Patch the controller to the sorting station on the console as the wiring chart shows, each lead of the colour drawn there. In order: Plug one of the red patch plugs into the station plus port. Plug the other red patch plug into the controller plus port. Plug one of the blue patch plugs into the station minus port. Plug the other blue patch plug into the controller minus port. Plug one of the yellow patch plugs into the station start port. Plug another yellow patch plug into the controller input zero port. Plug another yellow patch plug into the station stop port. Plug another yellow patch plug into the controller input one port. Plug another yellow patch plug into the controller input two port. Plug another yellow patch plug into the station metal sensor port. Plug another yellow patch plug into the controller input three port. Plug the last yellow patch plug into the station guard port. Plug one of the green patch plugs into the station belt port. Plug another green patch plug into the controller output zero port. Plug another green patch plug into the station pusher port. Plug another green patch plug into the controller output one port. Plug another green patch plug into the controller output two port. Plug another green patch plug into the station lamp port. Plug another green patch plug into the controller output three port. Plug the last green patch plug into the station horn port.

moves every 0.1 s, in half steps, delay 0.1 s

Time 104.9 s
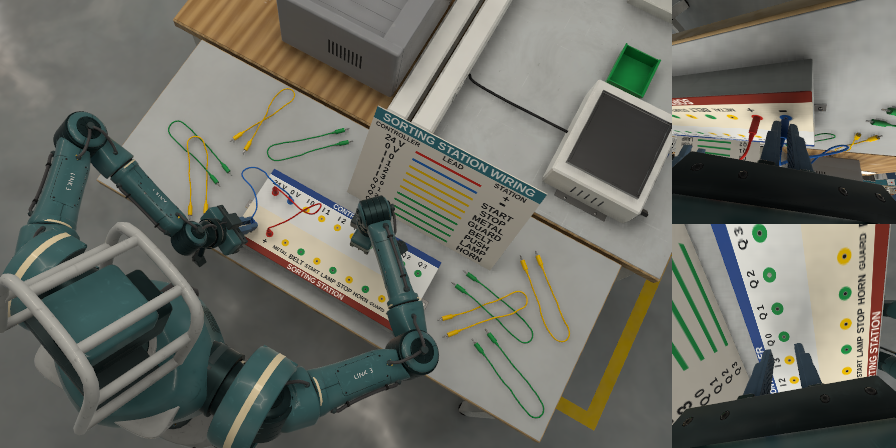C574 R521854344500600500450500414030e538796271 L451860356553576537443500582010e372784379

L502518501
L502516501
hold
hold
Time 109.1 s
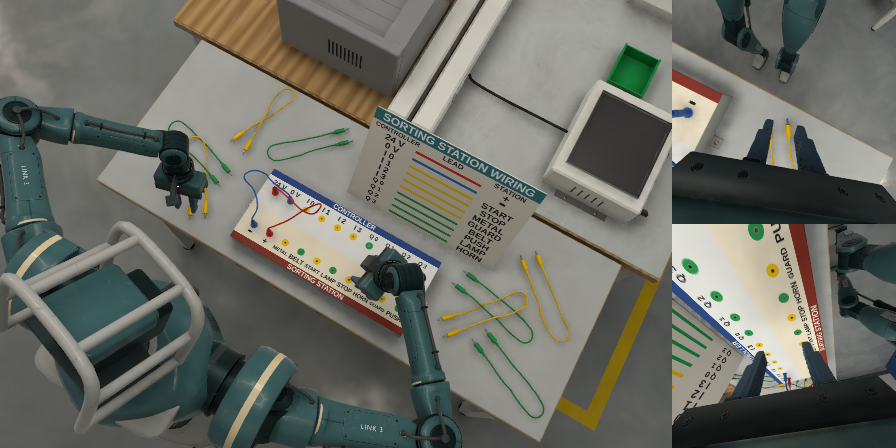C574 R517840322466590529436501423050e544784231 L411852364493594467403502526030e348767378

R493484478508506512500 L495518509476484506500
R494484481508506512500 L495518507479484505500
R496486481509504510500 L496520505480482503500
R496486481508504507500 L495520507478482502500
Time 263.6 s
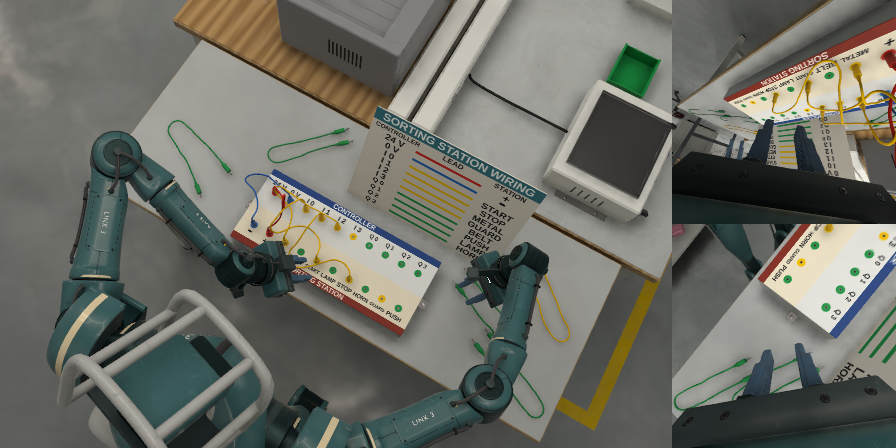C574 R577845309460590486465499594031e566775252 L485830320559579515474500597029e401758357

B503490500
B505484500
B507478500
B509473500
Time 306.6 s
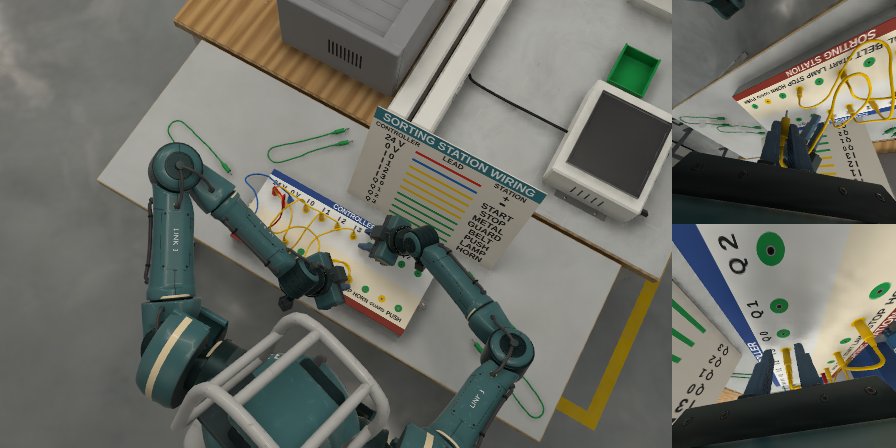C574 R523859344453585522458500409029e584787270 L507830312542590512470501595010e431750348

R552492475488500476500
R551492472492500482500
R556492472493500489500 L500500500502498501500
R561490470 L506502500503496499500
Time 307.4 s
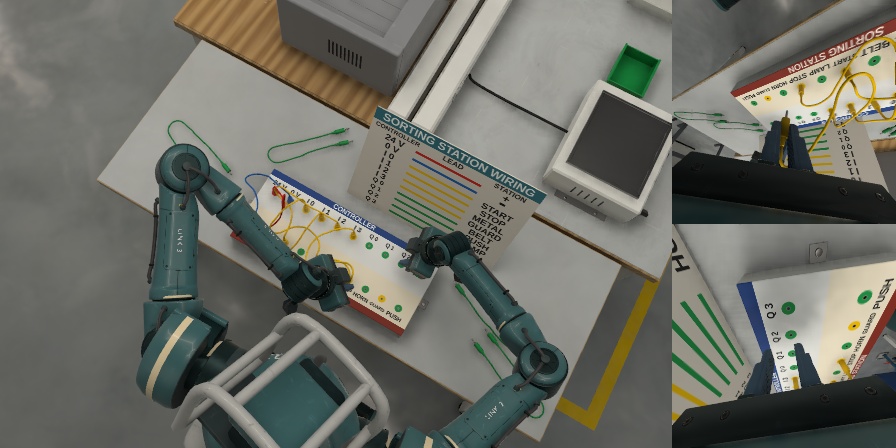C574 R546855333468594514458499409029e594779261 L510831312544588516465500594010e435752348

R562490472499500502500e525494456 L551514489508478484500
R562488472499500502500e523494455 L550514491508478484500
R563486470e523490455 L550514493506480483500
R558490471e520494458 L541522492505484487500
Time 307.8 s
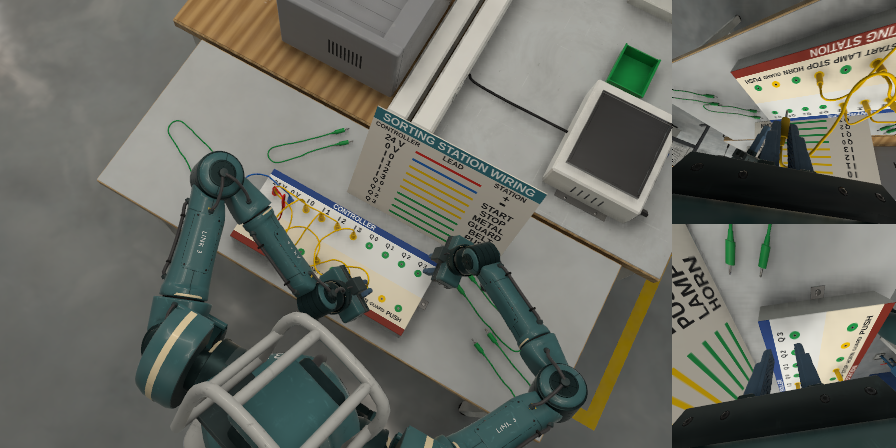C574 R560852327467593515458500409029e600777251 L521834310550582529451499587010e449760347

R550490476502500501500e515494465 L534528494504488491500
R535494481 L526538499
R522498487 L519548501503498499500
R510498495 L515548501
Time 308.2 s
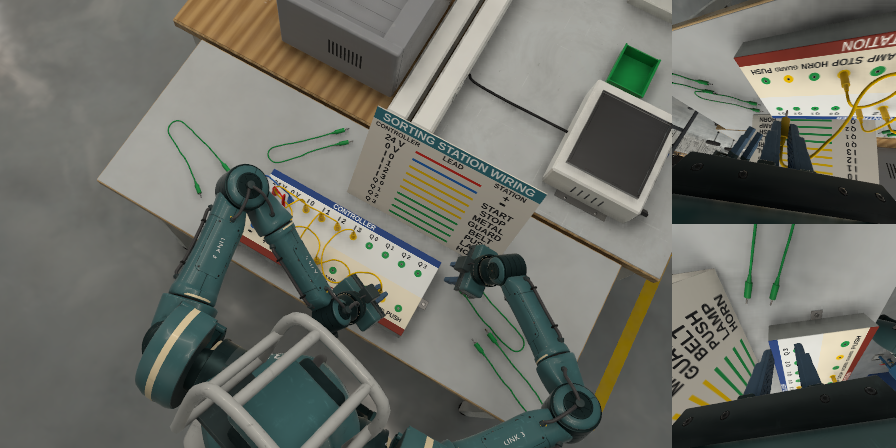C574 R571850322466593516458500409029e604776243 L529840309552578536443501582010e458769345

L511546500e514528492
L506542500
L504536501
L501530503
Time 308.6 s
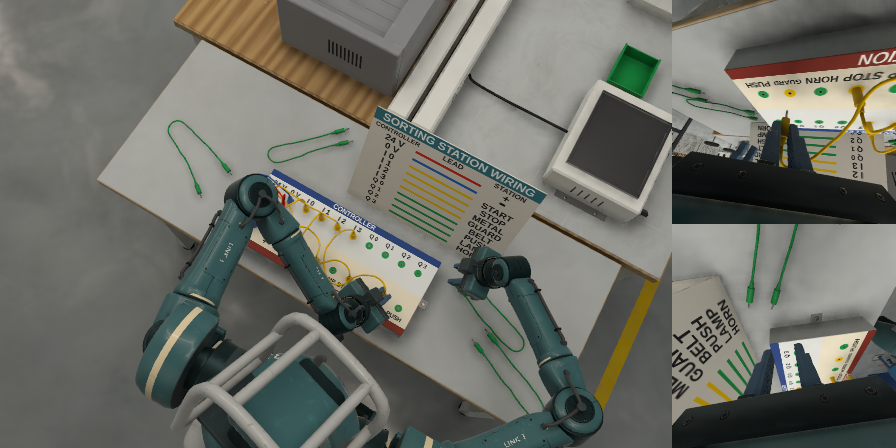C574 R572850321466593516458500409029e604776243 L531851309552577536443500582010e461776343

L500524500
L502516501
L502512501
L500506500
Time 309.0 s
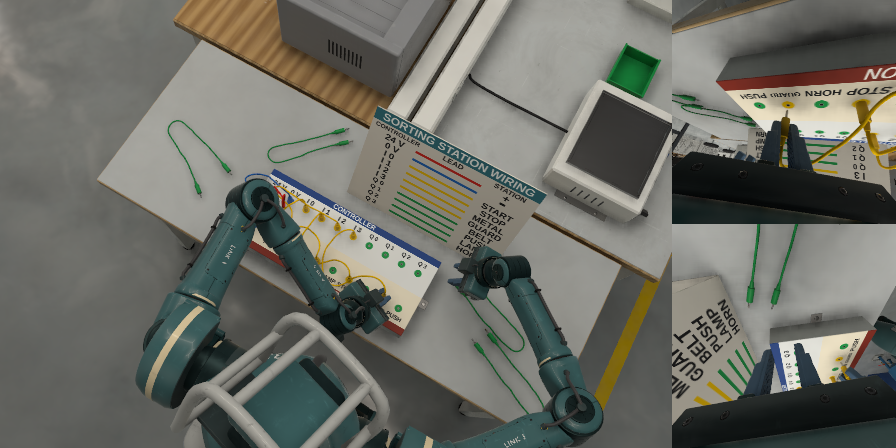C574 R572850321466593516458500409029e604776243 L532856310552577536443500582010e461780342

hold
hold
hold
L500500500
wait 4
L498502499501500498500
hold
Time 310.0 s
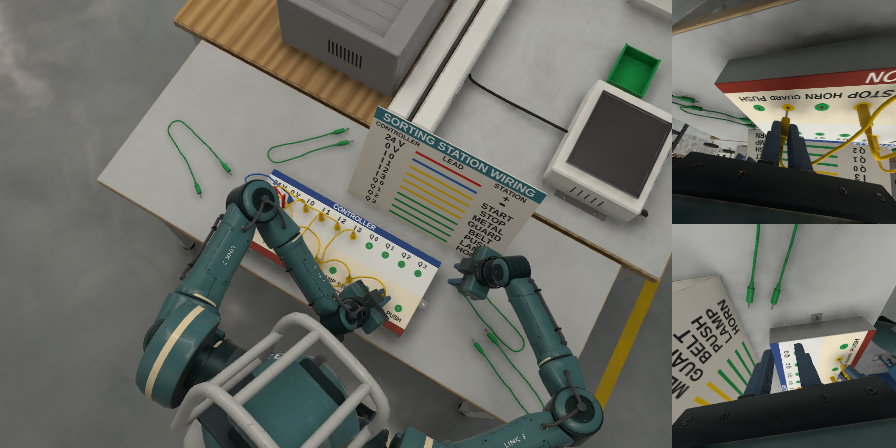C574 R572850321466593516458500409029e604776243 L532857310552577536443500582010e461781342

L500504500501500498500
L500506500
L500508500
L500508500e505500498
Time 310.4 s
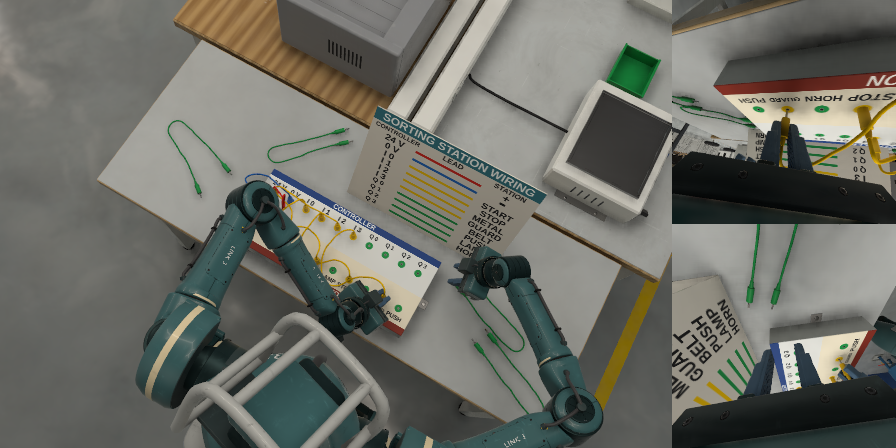C574 R572850321466593516458500409029e604776243 L531857310553576537443500582010e461782342

L500508500
L503508499
hold
hold
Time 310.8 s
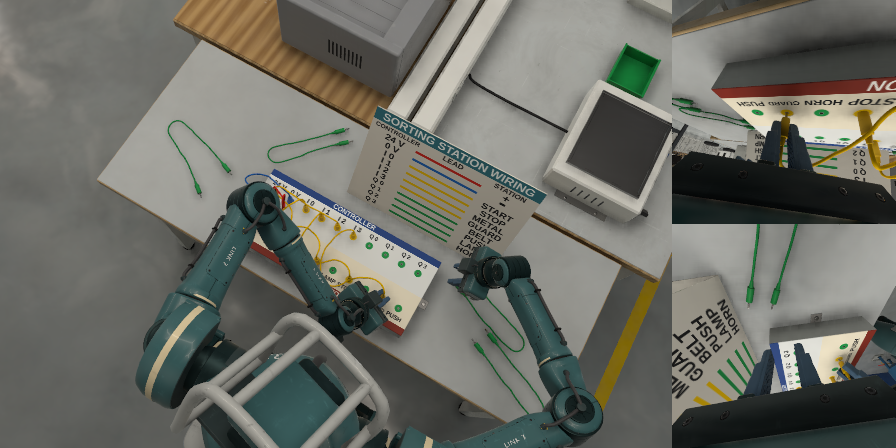C574 R572850321466593516458500409029e604776243 L531859310553576537443500582010e462782342

hold
L501506498
L501510498
L503512499
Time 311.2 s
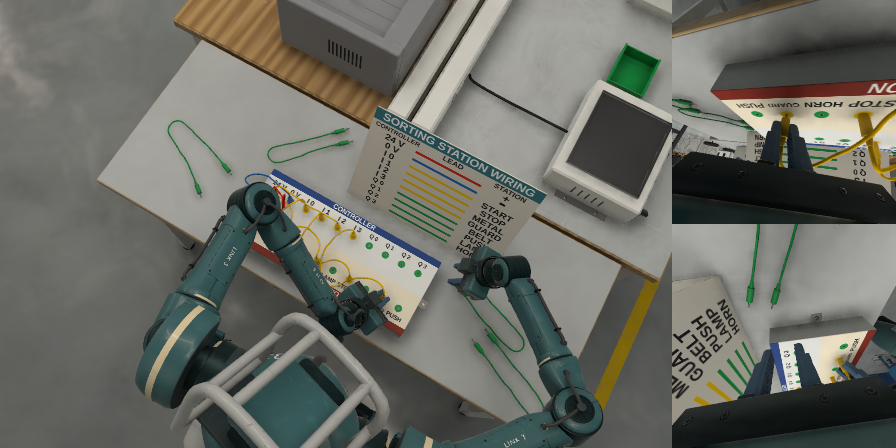C574 R572850321466593516458500409029e604776243 L531859310553576537443500582010e462783341

L503512499
L503514499
L502518501
L503518499
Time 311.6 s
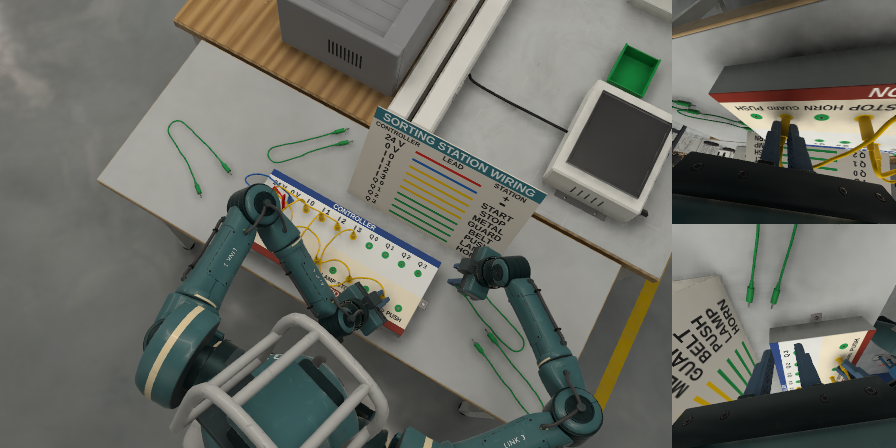C574 R572850321466593516458500409029e604776243 L531861309553576537443500582010e462784341

L503516499
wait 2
L503512499
L501508498
L501502498
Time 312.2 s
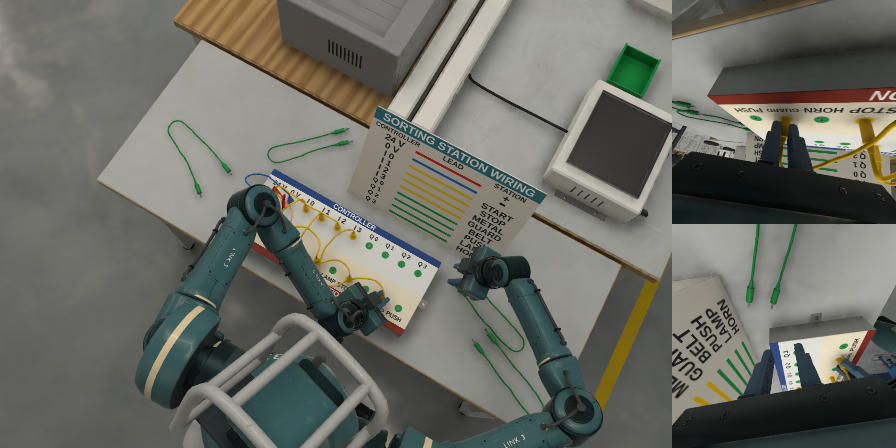C574 R572850321466593516458500409029e604776243 L531861309553576538443500582010e462785341

L503498499
hold
hold
L503498499500500500519
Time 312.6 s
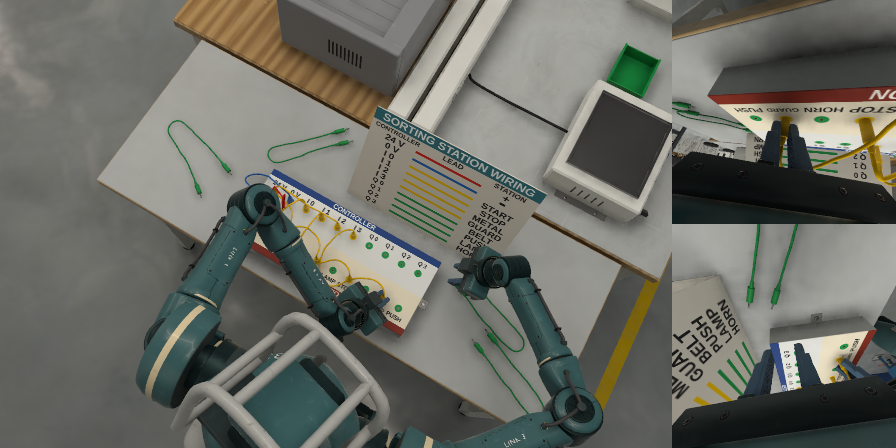C574 R572850321466593516458500409029e604776243 L531861310553576537443500582010e461784341

hold
hold
hold
hold
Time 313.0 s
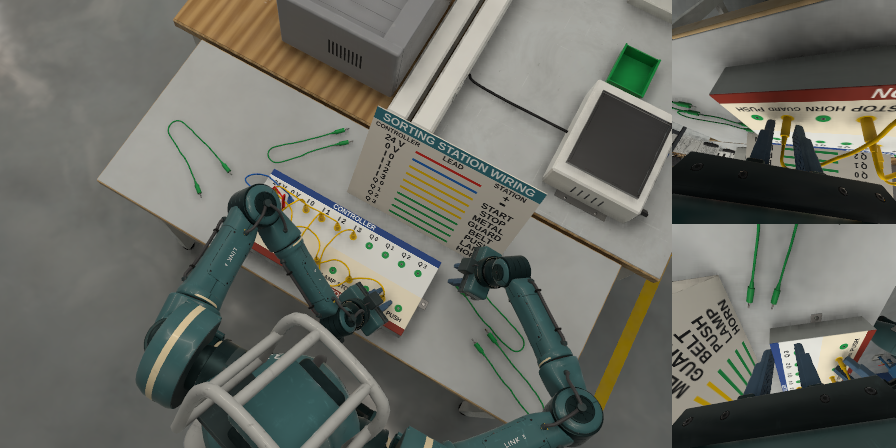C574 R572850321466593516458500409029e604776243 L532861309553577537443500582029e462784341

hold
hold
R502498494499502502520 L496498499
R504492489500504504500 L493494495
R510484480502506505500 L488484491e500486504
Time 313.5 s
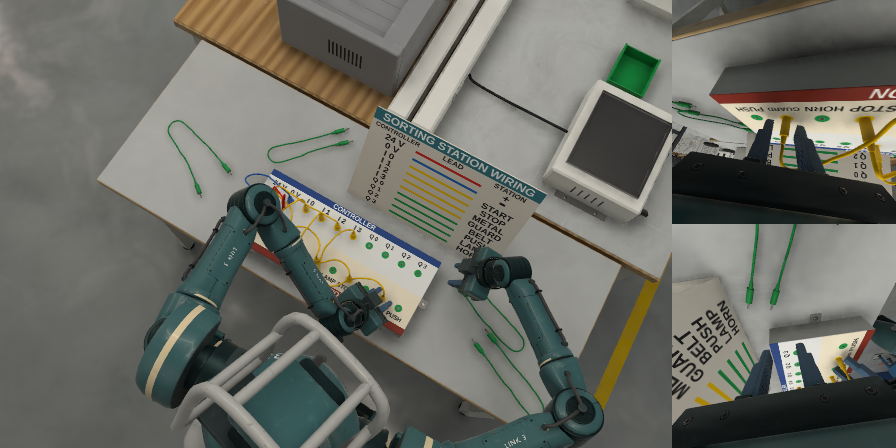C574 R573849320465592516457500410043e605776241 L531860309553576537443500582029e461784341

R512476473504508506500 L485476488497500501500
R518466464507512509500 L479468483497500503500
R520460458507516511500 L472460483496500505500
R524456453508516514500 L467448481495498509500
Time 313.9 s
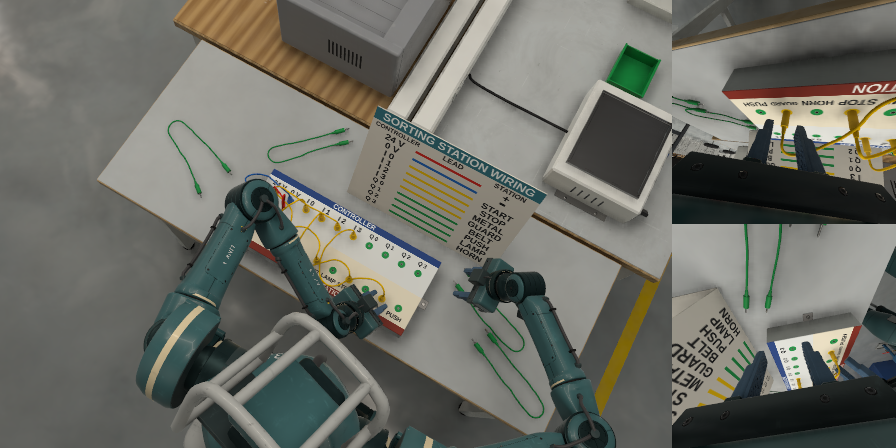C574 R577842312461589523449500414049e608774228 L526853306551578535443501582029e460780343

R525456452508516514500 L462442481491496512500e492454510
R525458450508516514500e503482420 L461440490488494515500
R525458452508516512500 L459442502486492520500
R524458453508516512500 L458448514483490523500
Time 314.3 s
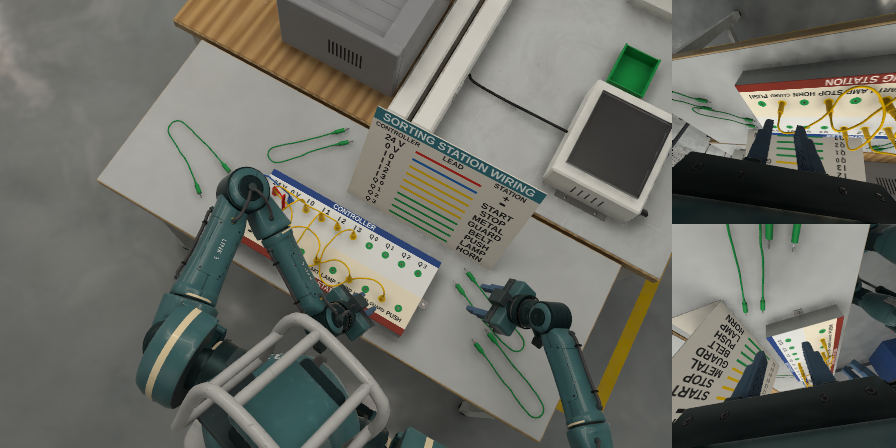C574 R582833302457583534439500421049e609770210 L518840303541586530439501579029e456768346

R521460455508514512500 L457454522480490525500
R519464462507512509500 L461460524481490523500
R516472468506510507500 L465468519484490520500
R512480479504508506500 L475478514488492515500
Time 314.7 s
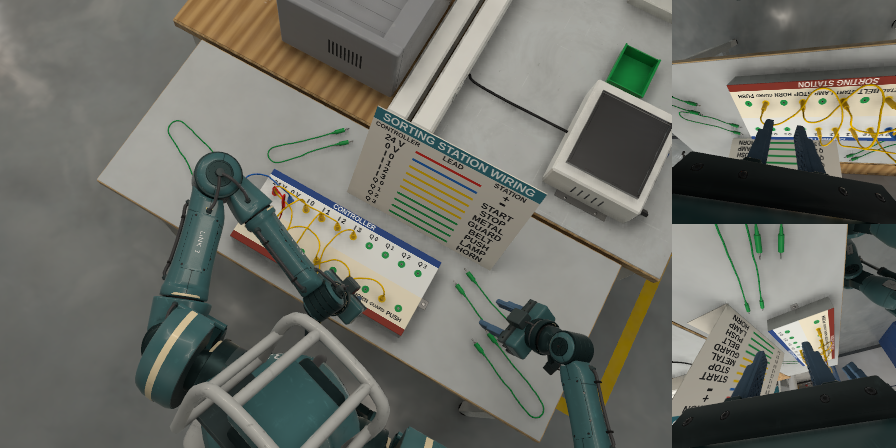C574 R586826294455579542432500427049e608769199 L510832307526594521434502575029e447761348

R508488486 L485484511492496510500
R503496493501502503500
hold
hold
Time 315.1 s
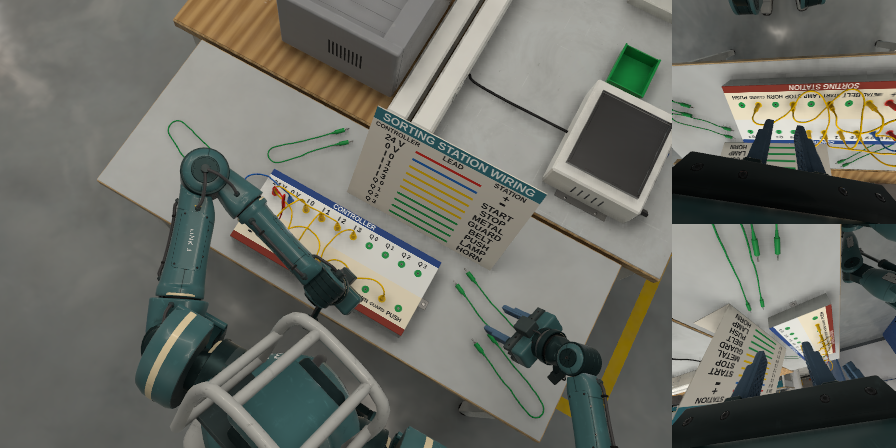C574 R588823291454577545430499429049e606768193 L507829309520597516432502573029e442758348

hold
hold
L498500499
hold
hold
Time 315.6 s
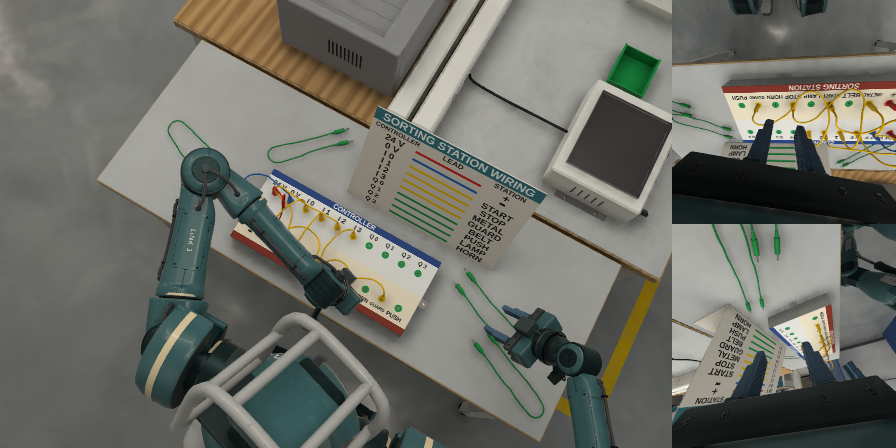C574 R588824291454577545430499429049e606768193 L507829309520597517432501573029e442758348

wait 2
B500503500
B500507500
B499513500
R497498501 B499518500
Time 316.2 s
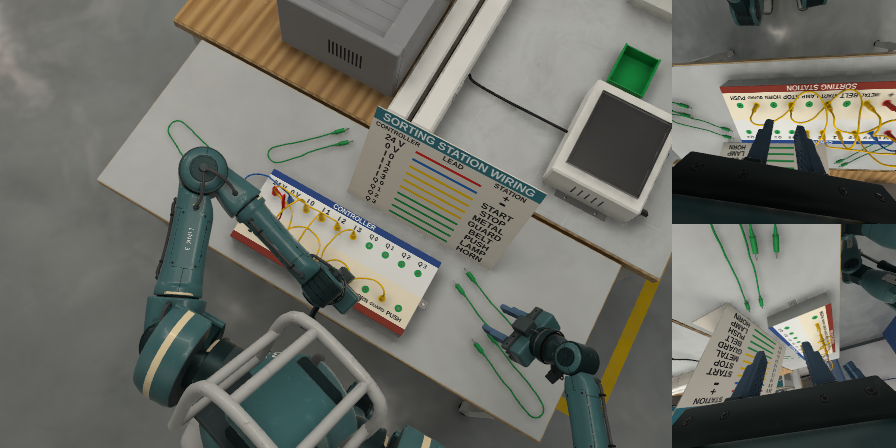C574 R586824292454577545430499429049e605768194 L506829310520597517432501573029e441758349

B499523499
B499527499
B499531500
B498533500
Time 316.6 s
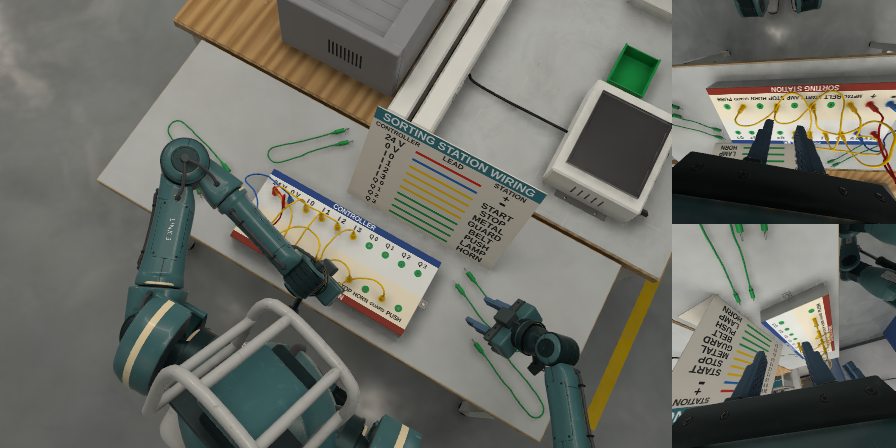C574 R577824297454577545429499429049e596768198 L496829315520597517432501573029e433758353

B498535499
B499536499
B499536500
B498535500
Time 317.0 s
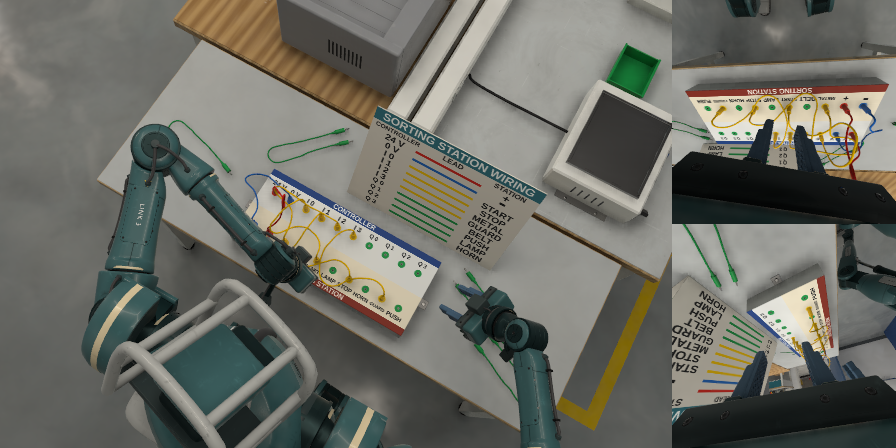C574 R561823304454577545429499429049e579768206 L481829323520597517432501574029e416758362

B498534499
B499531499
B499528500
B499524500
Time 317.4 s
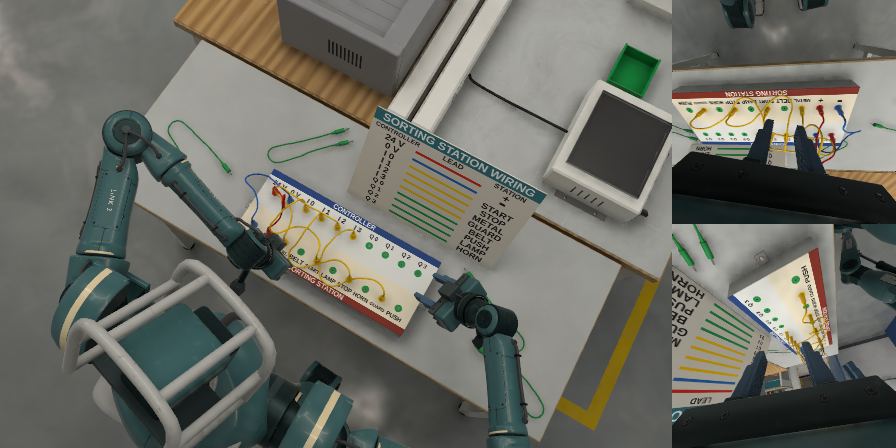C574 R550823310454577545429499429049e570768211 L470829328520597517432501574029e406758367

B499520499
B499515499
B500509500
hold
